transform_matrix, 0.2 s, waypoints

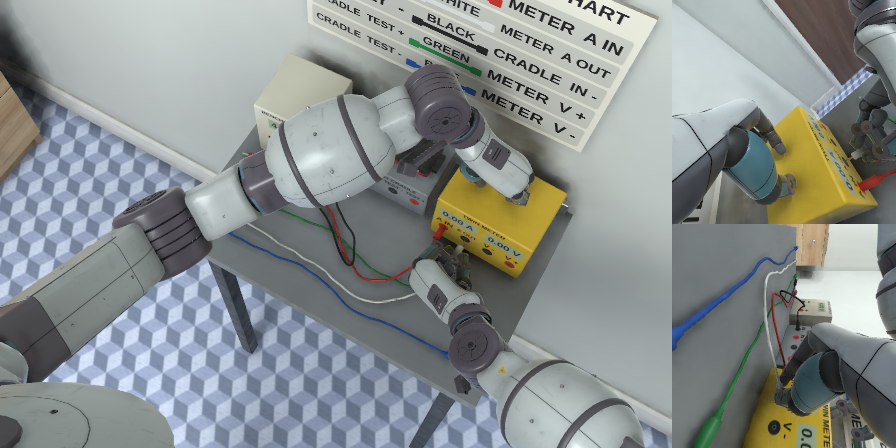R 698 -158 50, 84 -2 -54, 5 100 5, 0, tips 21 46 153, 24 72 156, 9 54 84. L 801 -169 145, 27 -1 -96, 1 100 -1, 19, tips 21 -32 152, 22 -88 154, 9 -54 91. Base. Camera 156 -221 1290, 36 20 -91, 49 -87 0
right matrix: -0.537 0.054 0.842 0.698 0.072 0.997 -0.017 -0.158 -0.840 0.052 -0.540 0.050; gripper: 0.000; thumb: 0.021 0.046 0.153; index: 0.024 0.072 0.156; middle: 0.009 0.054 0.084
left matrix: -0.964 0.006 0.267 0.801 0.002 1.000 -0.014 -0.169 -0.267 -0.013 -0.964 0.145; gripper: 0.019; thumb: 0.021 -0.032 0.152; index: 0.022 -0.088 0.154; middle: 0.009 -0.054 0.091
base: 0.000 0.000 0.000

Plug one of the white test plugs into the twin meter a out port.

right matrix: -0.538 0.056 0.841 0.701 0.075 0.997 -0.018 -0.159 -0.839 0.053 -0.541 0.049; thumb: 0.022 0.050 0.152; index: 0.025 0.068 0.155; middle: 0.009 0.055 0.084
left matrix: -0.966 0.006 0.260 0.802 0.005 1.000 -0.002 -0.167 -0.260 -0.001 -0.966 0.133; gripper: 0.024; thumb: 0.022 -0.027 0.153; index: 0.022 -0.089 0.155; middle: 0.009 -0.054 0.090
